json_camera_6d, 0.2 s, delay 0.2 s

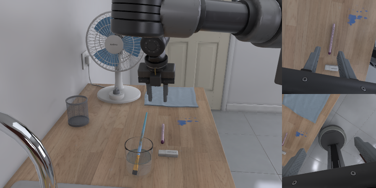R 335 -314 1088, 0 92 38, 77 -24 59, 110. L 55 11 890, 7 79 61, 99 4 -16, 38. Camera 507, 0 -92 -38
{"right": {"position": [0.335, -0.314, 1.088], "rotation": [-0.634, -0.297, 0.714, 0.773, -0.242, 0.586], "gripper": 0.110}, "left": {"position": [0.055, 0.011, 0.890], "rotation": [0.152, -0.617, 0.772, 0.986, 0.039, -0.163], "gripper": 0.038}}

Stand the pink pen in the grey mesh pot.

{"right": {"position": [0.335, -0.314, 1.088], "rotation": [-0.634, -0.296, 0.714, 0.773, -0.241, 0.587], "gripper": 0.110}, "left": {"position": [0.077, 0.045, 0.971], "rotation": [0.098, -0.433, 0.896, 0.995, 0.032, -0.093], "gripper": 0.038}}
